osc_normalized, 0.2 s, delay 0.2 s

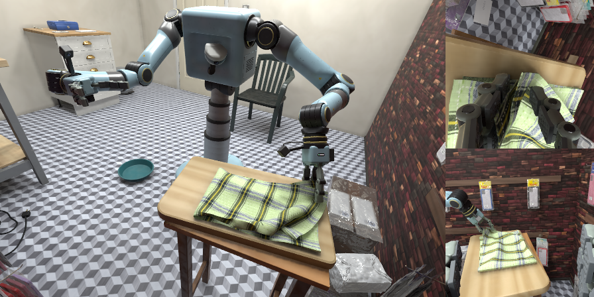R 654 20 981, 0 100 9, 100 0 -1, 104. L 485 591 759, 45 33 -83, 73 40 56, 22. Camera 996 544 1174, -75 -38 -54, -49 87 7

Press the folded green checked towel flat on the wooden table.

[0.000, 0.000, 0.000, 0.000, 0.000, 0.000, -1.00, -0.023, -0.036, 0.162, 0.050, 0.028, 0.016, 0.15]
